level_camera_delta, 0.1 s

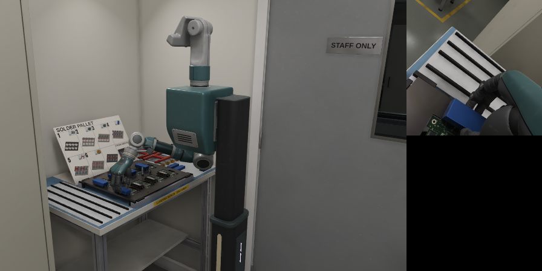R -343 619 1401, -1 100 -1, -56 -1 -83, 24, tips 15 27 124, 23 66 125, 6 66 125, -10 42 56, -22 42 51. Base. Camera 669, 1 26 97, 100 -2 0

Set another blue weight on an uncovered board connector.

R500501500500500500499t500499500i500501500m500501500r500499500l500500500 B500500500
